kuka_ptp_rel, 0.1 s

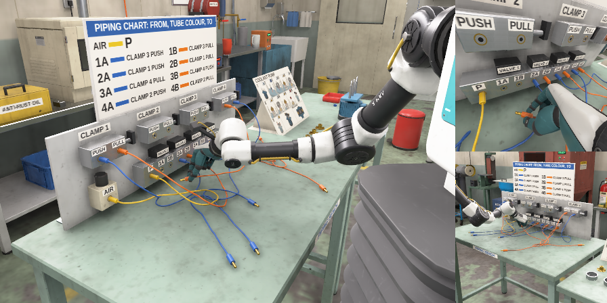R joints 3 37 81 3 -53 94, 478 -558 40, 46 11 -88, 23 -97 0, 1, tips 15 34 125, 16 56 126, 7 44 66, -10 41 59, -22 41 53. Torso joints 389. Base. Camera 394 428 528, -3 -92 -38, -100 3 1

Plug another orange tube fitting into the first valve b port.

PTP_REL {A1 -2.03, A2 1.60, A3 2.01, A4 2.50, A5 1.48, A6 -1.84}
GRIP(0.0)
